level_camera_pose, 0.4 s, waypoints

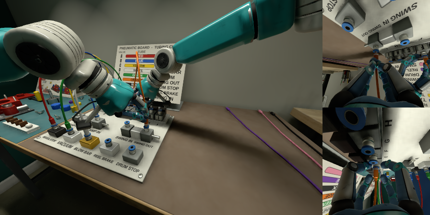R -100 176 415, -57 77 29, -80 -45 -39, 32, tips 0 -22 123, 23 0 123, 0 23 123, -23 0 123. L -55 154 269, 52 76 39, -86 46 25, 0, tips 0 2 125, 7 0 128, 0 -8 125, -8 0 126. Base. Head 0 25. Camera 250, 0 42 91, 100 0 0
R475544354443577529420455461032t500500500i500500500m500500500r500500500 L486538317552576539414546525000t500500500i500500500m500500500r500500500 B500500500 E500500

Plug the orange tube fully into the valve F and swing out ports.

R475544354443577529420455461031 L486544317551577539414545524000t500490495i481500492m500513492r516500491
